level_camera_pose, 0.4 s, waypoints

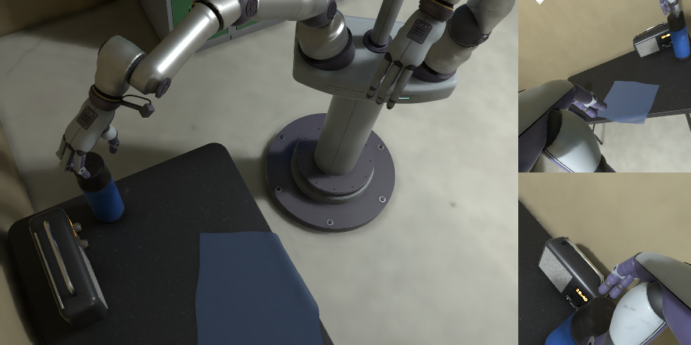R -272 1105 579, 0 100 -3, -70 -2 -71, 65, tips 17 12 137, 26 91 138, 6 97 138, -15 91 134. L 334 943 711, 0 100 0, 55 0 83, 106, tips 17 12 136, 28 -115 137, 6 -116 138, -18 -116 134. Camera 2137, 6 89 45, 100 -7 0
R432776395500600497430498429065t500500500i500500500m500500500r500500500 L584736428500600500555500583106t500500500i500500500m500500500r500500500

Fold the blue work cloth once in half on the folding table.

R449772389514594469442482420048t500507500i500492500m500498500r500493500
